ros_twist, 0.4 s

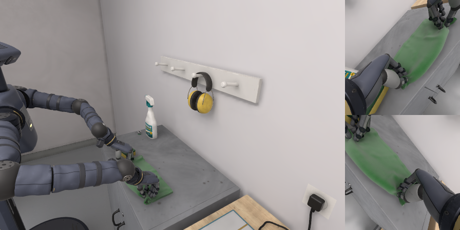R 506 -497 22, 1 1 -100, 93 38 2, 2, tips 14 34 126, 21 51 126, 4 52 126, -12 47 121, -28 49 109. L 493 -274 21, -1 -9 -100, -93 37 -2, 2, tips 15 -34 125, 21 -51 126, 4 -52 126, -12 -47 122, -27 -49 110. Camera 278 -1098 645, 47 79 -39, 86 -51 0

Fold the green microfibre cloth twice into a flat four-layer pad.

right_twist: {linear: {x: -0.006, y: -0.001, z: -0.001}, angular: {x: -0.01, y: 0.01, z: 0.01}}
right_gripper: {position: 0.000}
right_thumb: {thumb_x: -0.002, thumb_y: -0.016, thumb_z: 0.004}
right_index: {index_x: 0.001, index_y: 0.016, index_z: 0.005}
right_middle: {middle_x: -0.001, middle_y: 0.014, middle_z: 0.003}
right_ring: {ring_x: -0.001, ring_y: 0.013, ring_z: 0.003}
right_little: {little_x: -0.003, little_y: 0.013, little_z: 0.001}
left_twist: {linear: {x: -0.003, y: 0.001, z: -0.001}, angular: {x: 0.00, y: 0.00, z: 0.00}}
left_gripper: {position: 0.000}
left_thumb: {thumb_x: -0.001, thumb_y: 0.016, thumb_z: 0.004}
left_index: {index_x: 0.001, index_y: -0.014, index_z: 0.004}
left_middle: {middle_x: -0.002, middle_y: -0.014, middle_z: 0.002}
left_ring: {ring_x: -0.001, ring_y: -0.015, ring_z: 0.001}
left_little: {little_x: -0.003, little_y: -0.011, little_z: 0.001}
